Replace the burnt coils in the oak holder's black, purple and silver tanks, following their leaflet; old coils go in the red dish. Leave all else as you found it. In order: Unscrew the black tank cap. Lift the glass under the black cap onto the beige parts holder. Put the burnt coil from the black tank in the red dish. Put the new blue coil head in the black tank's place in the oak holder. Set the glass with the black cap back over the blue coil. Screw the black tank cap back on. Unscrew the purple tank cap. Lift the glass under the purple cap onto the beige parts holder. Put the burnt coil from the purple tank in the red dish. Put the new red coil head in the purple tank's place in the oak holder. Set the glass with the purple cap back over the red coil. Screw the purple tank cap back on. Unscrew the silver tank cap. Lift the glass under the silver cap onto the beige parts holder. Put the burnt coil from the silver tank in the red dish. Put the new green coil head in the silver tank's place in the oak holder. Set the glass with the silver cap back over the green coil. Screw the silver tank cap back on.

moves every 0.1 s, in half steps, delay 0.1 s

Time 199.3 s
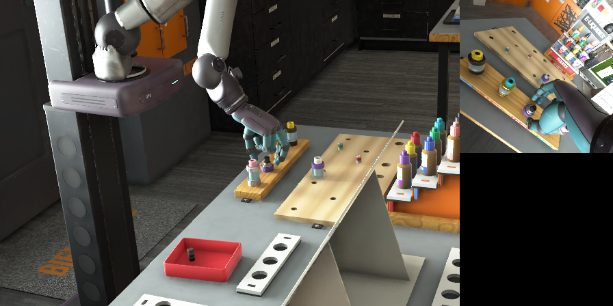C523 R508671651499600502595501469039t515520624i524574625m507574625r490540566l478539560e496565722

hold
Rt500511500i500487500m500487500
Rt500506500i500494500m500494500
Rt500503500i500495500m500495500
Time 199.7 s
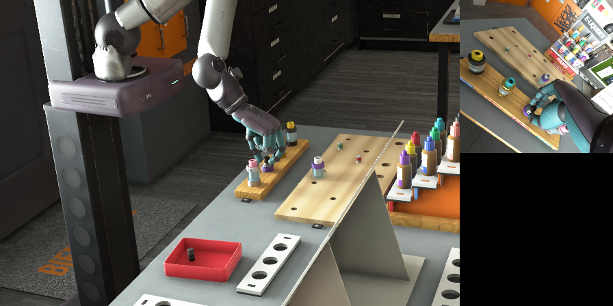C523 R508671651499600502595501469013t515532624i524560626m507560626r490540566l478539560e496565722

Rt500503500
Rt500502499i499497499m499498499
Rt501507498i499495498m499496498r500500498l500501498
Rt501511496i499493497m499494497r500500497l501500497
